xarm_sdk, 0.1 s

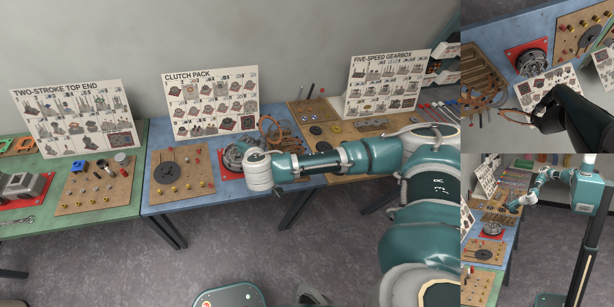R 531 -201 1030, 76 -64 -10, 40 58 -71, 0, tips 15 39 124, 17 51 125, 7 44 63, -10 42 56, -22 42 51. Base. Head -11 53. Camera 126 -18 1524, 59 -11 -80, -19 -98 0
arm.set_servo_cartesian([531.1, -201.4, 1029.9, -97.9, 44.3, -136.0])
arm.set_gripper_position(0)
arm.move_thumb(15.0, 38.9, 123.9)
arm.move_index(17.3, 51.4, 125.4)
arm.move_middle(6.5, 44.4, 63.4)
arm.move_ring(-10.5, 41.9, 56.0)
arm.move_little(-22.0, 41.6, 50.8)
base.move(0.0, 0.0, 0.0)
head.move(-11.0, 53.0)

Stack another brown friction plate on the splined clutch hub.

arm.set_servo_cartesian([532.8, -185.0, 1005.7, -91.9, 35.3, -121.8])
arm.move_thumb(15.8, 47.2, 121.4)
arm.move_index(18.4, 43.4, 122.4)
arm.move_middle(6.5, 44.5, 63.4)
arm.move_ring(-10.5, 41.8, 55.8)
arm.move_little(-21.6, 41.6, 50.7)
base.move(0.2, 0.0, 0.0)
